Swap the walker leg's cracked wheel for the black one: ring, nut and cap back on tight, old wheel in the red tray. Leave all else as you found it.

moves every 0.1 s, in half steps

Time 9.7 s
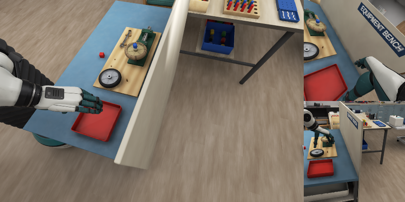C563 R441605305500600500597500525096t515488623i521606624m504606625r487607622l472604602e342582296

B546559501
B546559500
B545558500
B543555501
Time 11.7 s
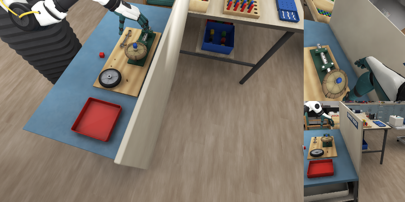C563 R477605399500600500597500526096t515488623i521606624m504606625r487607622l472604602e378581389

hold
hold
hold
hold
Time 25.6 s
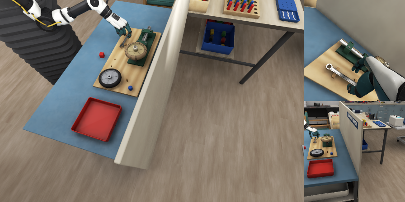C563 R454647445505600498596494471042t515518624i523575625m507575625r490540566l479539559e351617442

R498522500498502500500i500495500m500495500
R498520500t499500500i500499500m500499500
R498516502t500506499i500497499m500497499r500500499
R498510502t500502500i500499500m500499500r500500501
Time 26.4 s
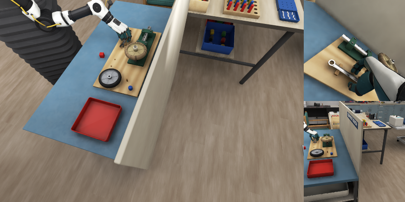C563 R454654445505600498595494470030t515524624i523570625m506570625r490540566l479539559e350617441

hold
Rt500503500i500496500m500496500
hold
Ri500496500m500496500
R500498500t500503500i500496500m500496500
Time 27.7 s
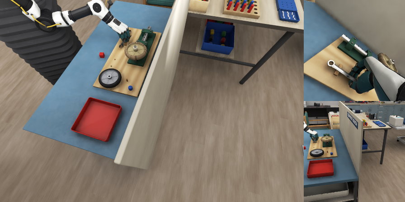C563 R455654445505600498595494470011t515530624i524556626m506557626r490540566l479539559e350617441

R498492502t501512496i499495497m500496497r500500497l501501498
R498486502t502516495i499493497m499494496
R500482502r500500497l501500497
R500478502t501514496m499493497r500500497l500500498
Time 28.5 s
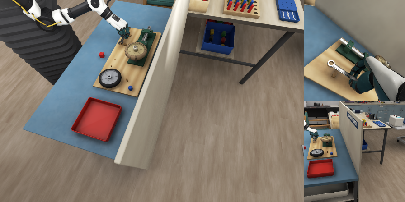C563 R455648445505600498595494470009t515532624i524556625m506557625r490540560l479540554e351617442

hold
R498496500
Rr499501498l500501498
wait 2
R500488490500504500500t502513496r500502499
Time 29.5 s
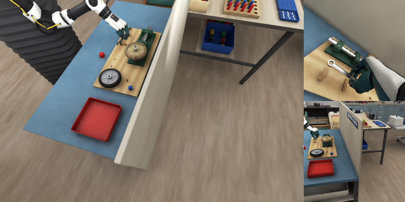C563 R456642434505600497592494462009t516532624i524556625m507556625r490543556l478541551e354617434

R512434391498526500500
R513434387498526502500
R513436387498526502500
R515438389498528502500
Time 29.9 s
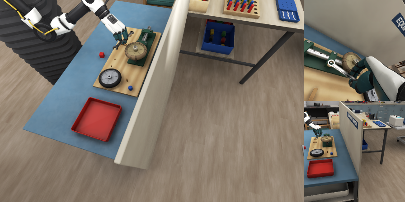C563 R459629409504600496583494445009t516532624i524556625m507556625r490543556l478541551e363614414

R514442393498526500500
R511454409498522500500
R506468428498518500500
R503486458500512500500
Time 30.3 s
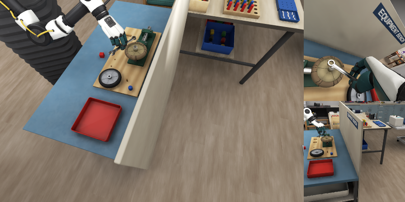C563 R461620389503600495573494432009t516532624i524556625m507556625r490543556l478541551e369606398

R501500482
R499504496
R498500502498500500500
hold
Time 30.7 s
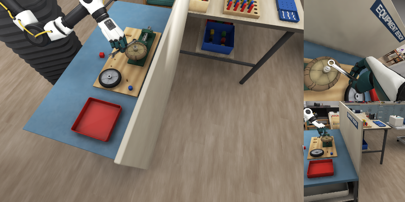C563 R461621386503600494571494430009t516532624i524556625m507556625r490543556l478541551e368605396

hold
R494508501
R492518501500502500500
R491522503
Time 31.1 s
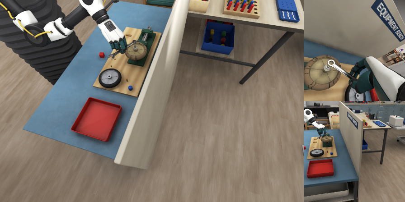C563 R461623386503600494571494430009t516532624i524556625m507556625r490543556l478541551e367606396

R493522503500502500500
R496518501
R498510502
R498506502
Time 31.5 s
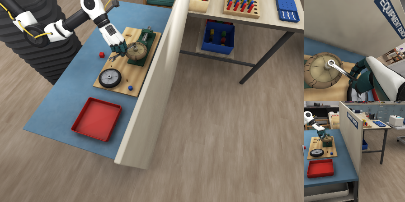C563 R460627386503600494570494429009t516532624i524556625m507556625r490543556l478541551e366607397

R498504502
hold
R500498502
hold
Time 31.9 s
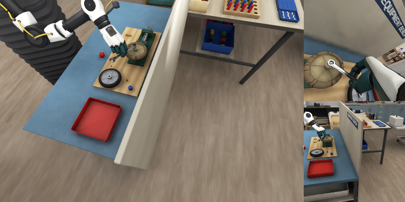C563 R460629386503600494570494429009t516532624i524556625m507556625r490543556l478541551e365608398

hold
hold
R499496504
hold
hold
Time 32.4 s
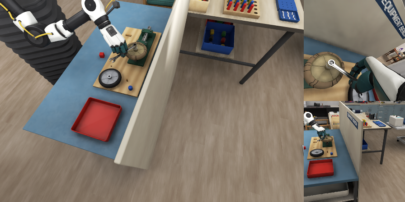C563 R460629387503600494570494429009t516532624i524556625m507556625r490543556l478541551e366608398

hold
R500496502
hold
R499496504
R499496504
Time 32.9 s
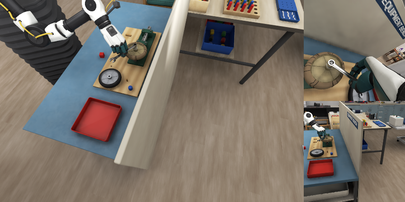C563 R461629387503600494570494429009t516532624i524556625m507556625r490543556l478541551e366608398

hold
hold
R496494497
R495494493498500502500
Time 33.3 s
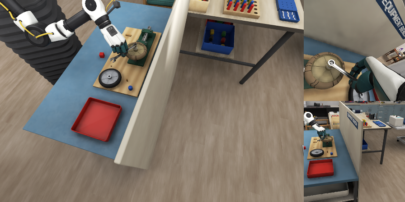C563 R461629387503600494570494429009t516532624i524556625m507556625r490543556l478541551e366608398

hold
R498498500
R499498504
hold
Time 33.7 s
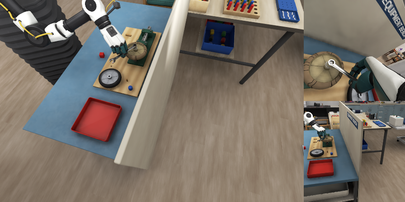C563 R461629386502600493570494429009t516532624i524556625m507556625r490543556l478541551e366608398

hold
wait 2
R497496504
R499496504
hold
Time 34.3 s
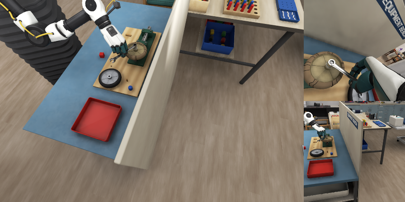C563 R461629387502600493570494429009t516532624i524556625m507556625r490543556l478541551e366608399

R500494502
R499496504
hold
R500496502
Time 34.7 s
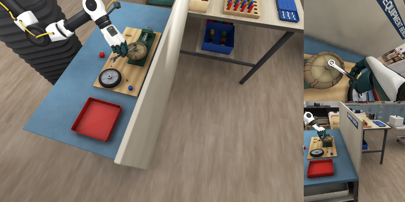C563 R461629387502600493570494429009t516532624i524556625m507556625r490543556l478541551e366608399

hold
hold
R498498502
R496498499500500502500
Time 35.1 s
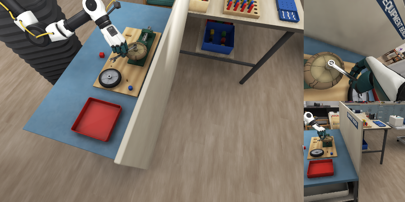C563 R461629387502600493570494429009t516532624i524556625m507556625r490543556l478541551e366608399

R498500500498500502500
R500500502498500502500
R500500502498500502500
R498500500
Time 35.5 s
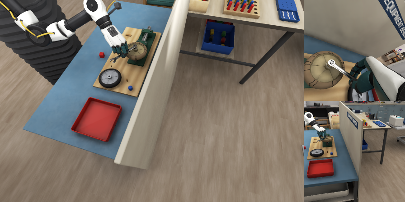C563 R461630387500600492570494429009t516532624i524556625m507556625r490543556l478541551e367608400

R496500501
R495500503
hold
R499498504
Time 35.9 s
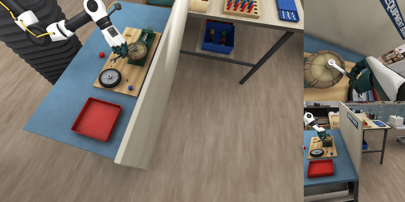C563 R461630387500600492570494429009t516532624i524556625m507556625r490543556l478541551e366608400

hold
R498496502t501514495
hold
hold
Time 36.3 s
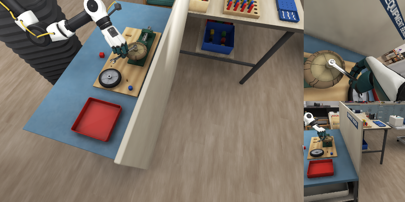C563 R461630387500600492570494429009t516532624i524556625m507556625r490543556l478541551e366608400

Rt501511497i499495499m499495498
Rt500504499i500498499m500498499
Rt500499500i500501500m500501500
Rt500497500i500503500m500503500
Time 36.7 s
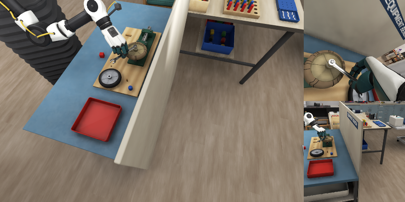C563 R461630387500600492570494429011t516531624i524557625m507557625r490543556l478541551e366608400

Rt500495500i500505500m500505500
Rt500484500i500517500m500519500r500498504l500500503
Rt500487500i500518500m500518500r500499504l500499503
Rr500498507l501498506
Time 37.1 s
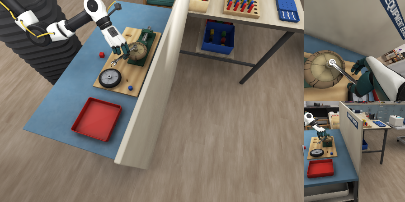C563 R461630387500600492570494429039t516518624i524572625m507573625r490542559l478541553e366608400

Rt499498500i499505500
Rr500500503l500500503
R498498500r500500502l500500502
R492500497500502500500r500500502
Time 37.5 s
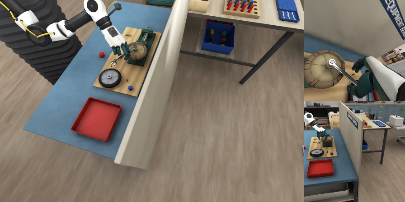C563 R461630387500600492570494429046t515516624i524577625m506577625r490541564l478540558e366608400

R485504493503502496500
R472508483505504495500r500500501l500500501
R462510471505504495500
R457510464505502495500
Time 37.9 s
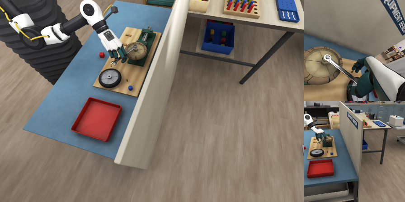C563 R456633383503600494568494427046t515516624i523577625m506578625r490541566l478539559e360608393

R459506465
R468502474
R482498485500498500500
R503498484500488502500
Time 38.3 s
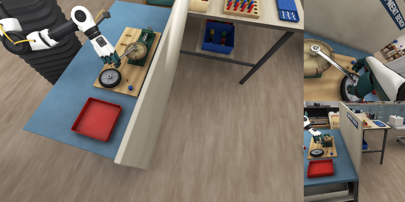C563 R449634377505600496569494427046t515516624i523577625m506578625r490541566l478539560e352604381

R519496481500478502500
R524496478500476500500
R524498480500476498500
R523498482500476500500
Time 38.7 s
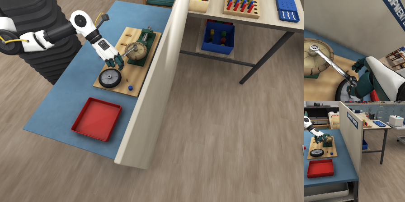C563 R454634372505600496580494440048t515514624i523577625m506578625r490541566l478539560e352598373

R525496486500476500500t501502501
R526494488500476498500
R527494486498476498500t500507500
R531496485498476500500t500512500
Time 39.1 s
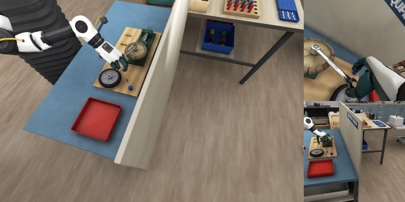C563 R458634370505600497589494455055t516507625i523577625m506578625r490541566l478539560e354594370

R533496485500476500500t500514500
R539496486500472500500t499515499
R545494487500468498500t499515499
R546496492500466500500t500513499
